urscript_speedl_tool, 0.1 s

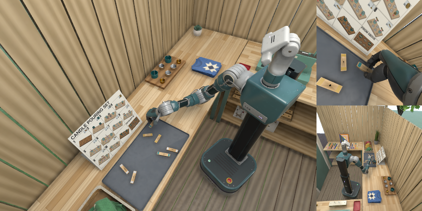R -108 1126 724, 1 100 -1, -86 1 50, 15, tips 15 31 125, 23 61 126, 6 61 126, -10 41 61, -21 40 55. Base. Camera 1187, -5 79 61, 100 6 0

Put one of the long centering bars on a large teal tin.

speedl(in_tool([-0.046, 0.028, -0.009, 0.00, 0.00, 0.00]), a=5)
rq_move(255)
set_thumb([0.000, 0.000, 0.000])
set_index([0.000, 0.000, 0.000])
set_middle([0.000, 0.000, 0.000])
set_ring([0.000, 0.000, 0.000])
set_little([0.000, 0.000, 0.000])
set_base([0.000, 0.000, 0.00])
